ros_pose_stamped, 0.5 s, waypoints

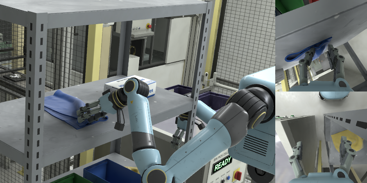R 515 -242 1099, 0 0 -100, 0 100 0, 104. L 521 420 1400, 74 24 -63, 8 90 43, 43. Camera -530 1491 2004, 58 -75 -31, -77 -64 10
right_pose: {position: {x: 0.5155, y: -0.2416, z: 1.0995}, orientation: {x: 0.000, y: -1.000, z: 0.000, w: 0.000}}
right_gripper: {position: 0.1040}
left_pose: {position: {x: 0.5211, y: 0.4202, z: 1.4001}, orientation: {x: 0.125, y: 0.893, z: 0.187, w: 0.390}}
left_gripper: {position: 0.0426}

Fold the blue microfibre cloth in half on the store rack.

right_pose: {position: {x: 0.5156, y: -0.2411, z: 1.0996}, orientation: {x: 0.000, y: -1.000, z: 0.000, w: 0.000}}
left_pose: {position: {x: 0.5213, y: 0.4232, z: 1.4059}, orientation: {x: 0.108, y: 0.902, z: 0.146, w: 0.390}}
left_gripper: {position: 0.0423}
